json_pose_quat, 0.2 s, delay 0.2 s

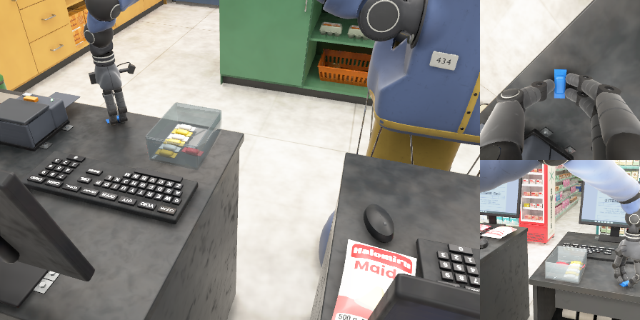R 388 -978 22, -1 0 -100, 70 71 0, 19, tips 0 -21 176, 15 20 178, -15 21 178. Camera 1312 -305 676, -77 -22 -60, -29 96 2
{"arm": {"position": [0.388, -0.978, 0.022], "rotation": [0.004, -0.380, -0.925, 0.000], "gripper": 0.019, "thumb": [0.000, -0.021, 0.176], "index": [0.015, 0.020, 0.178], "middle": [-0.015, 0.021, 0.178]}}

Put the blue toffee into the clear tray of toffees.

{"arm": {"position": [0.387, -0.978, 0.031], "gripper": 0.003, "thumb": [0.000, -0.014, 0.174], "index": [0.015, 0.015, 0.176], "middle": [-0.015, 0.016, 0.176]}}
